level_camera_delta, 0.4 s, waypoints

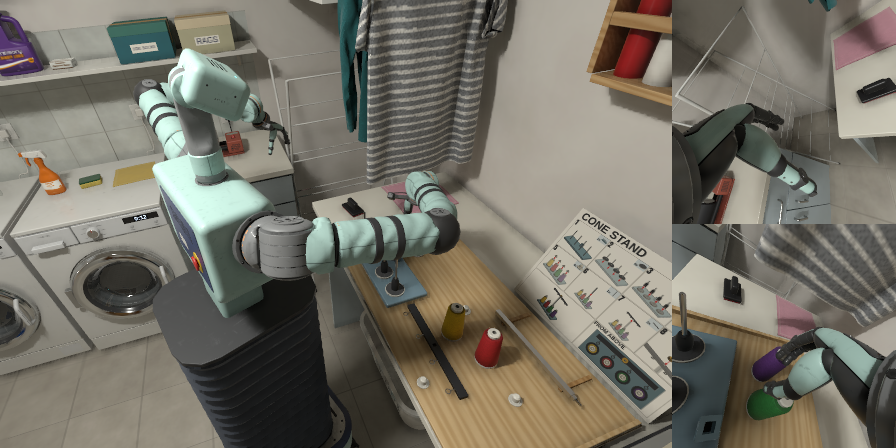R 191 704 957, -13 99 0, 22 3 97, 35, tips 12 16 105, 20 63 106, 5 63 105. L -244 571 1248, 0 100 0, -54 0 -84, 81, tips 13 10 103, 18 -89 104, 3 -90 105. Base. Camera 861, -3 60 80, 100 6 0

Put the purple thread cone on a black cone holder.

R522502557499516485501t500500500i500500500m500500500 L500500500500500500500t500500500 B500500500
